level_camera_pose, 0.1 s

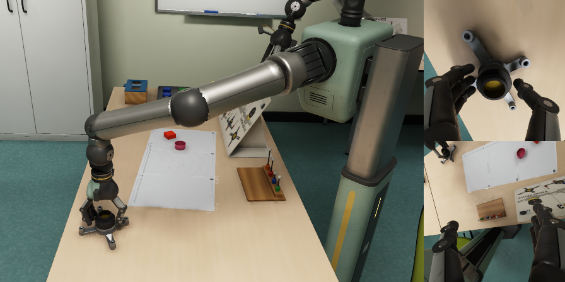R 238 468 1502, -34 90 -26, 7 30 95, 126, tips 0 -75 145, 23 74 147, 0 74 147, -23 74 147. L -278 828 1031, 1 100 0, 99 -1 -14, 69, tips 0 44 145, 23 -42 147, 0 -43 147, -23 -42 147. Base. Camera 1610, 3 46 89, 100 -6 0
R560617625466590474507530595126t500500500i500500500m500500500r500500500 L430707508501600500599499486069t500500500i500500500m500500500r500500500 B500500500

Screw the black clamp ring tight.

L430707508501600500597499522069t500501500
